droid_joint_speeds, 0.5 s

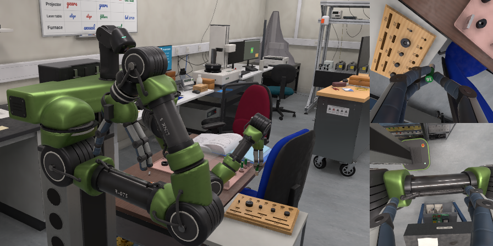R joints 2 78 132 1 111 -1, 252 -228 1261, 0 0 -100, 100 0 0, 126, tips 0 -75 146, 12 74 147, -12 74 147. L joints 54 30 112 -36 -113 -138, 340 665 923, 7 3 -100, -45 89 0, 4, tips 0 11 144, 12 -9 146, -12 -10 146. Torso joints 469. Base. Camera 745 -840 1586, -45 84 -29, 88 48 3

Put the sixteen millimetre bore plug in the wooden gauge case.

[0.00, 0.00, 0.00, 0.00, 0.00, 0.00, 0.00, 0.000, 0.000, 0.000, 0.000, 0.000, 0.000, 0.000, 0.000, 0.000, -0.26, 0.01, -0.44, 0.13, 0.16, 0.24, 1.00, 0.000, -0.007, -0.001, 0.000, 0.004, -0.002, 0.000, 0.004, -0.002, 0.000, 0.000, 0.000, 0.000]
